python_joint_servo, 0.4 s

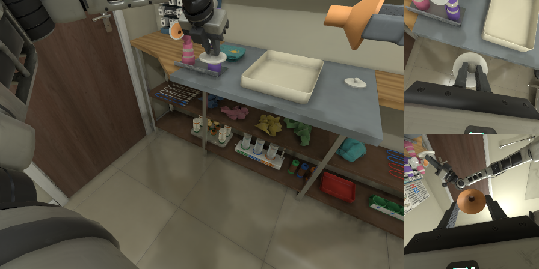R joints 92 49 -77 110 -16 31 -65, 408 10 346, -1 100 1, -100 -1 0, 61. L joints 116 53 -109 85 84 -65 38, 605 330 201, 57 4 -82, 7 -100 1, 19. Torso joints 375. Base. Head 33 43. Camera 108 44 394, 61 40 -68, 54 -84 0
right.servo_j([1.600, 0.858, -1.348, 1.920, -0.272, 0.542, -1.138])
right.gripper.move(0.061)
left.servo_j([2.018, 0.923, -1.895, 1.479, 1.472, -1.131, 0.667])
left.gripper.move(0.019)
torso.move(0.375)
base.move(0.000, 0.000, 0.000)
head.move(0.575, 0.752)

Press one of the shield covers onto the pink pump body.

right.servo_j([1.600, 0.856, -1.348, 1.917, -0.272, 0.543, -1.137])
right.gripper.move(0.051)
left.servo_j([2.016, 0.924, -1.895, 1.473, 1.474, -1.130, 0.660])
left.gripper.move(0.000)
base.move(0.056, 0.004, 0.131)
